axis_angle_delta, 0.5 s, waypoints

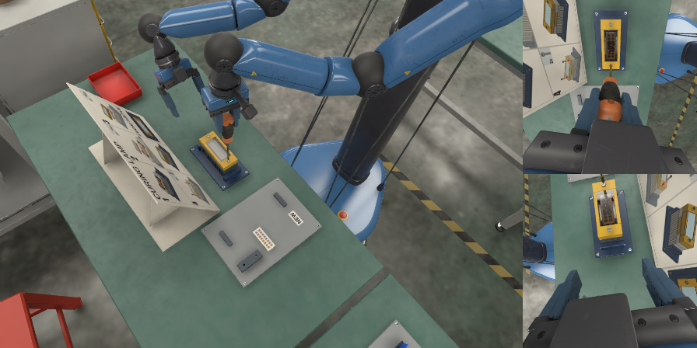R 512 -294 952, 0 57 -82, 100 0 -1, 92. L 524 -100 1078, 1 0 -100, -97 23 -1, 31. Base. Camera 844 347 1824, -35 -34 -88, -76 65 5

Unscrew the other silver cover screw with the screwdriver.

right position: 0.0 0.0 0.0
left position: 0.0 0.0 -0.7; gripper: 0.0
base: 0.0 0.0 0.0
